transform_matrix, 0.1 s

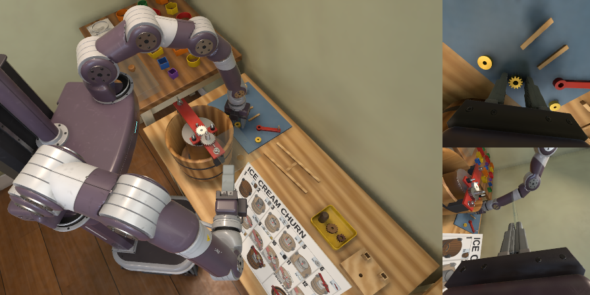R 441 -70 394, -5 100 0, 0 0 100, 3. L 429 339 27, 0 0 -100, 97 -25 0, 38. Base. Camera 504 -405 1078, -11 50 -86, 99 9 -8
right matrix: -0.999 0.004 -0.048 0.441 -0.048 0.002 0.999 -0.070 0.004 1.000 -0.002 0.394; gripper: 0.003
left matrix: 0.248 0.969 -0.004 0.429 0.969 -0.248 -0.001 0.339 -0.002 -0.004 -1.000 0.027; gripper: 0.038
base: 0.000 0.000 0.000

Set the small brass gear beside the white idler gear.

right matrix: -0.999 0.003 -0.048 0.441 -0.048 0.000 0.999 -0.071 0.003 1.000 0.000 0.394; gripper: 0.000
left matrix: 0.250 0.968 -0.001 0.428 0.968 -0.250 0.001 0.339 0.000 -0.001 -1.000 0.022
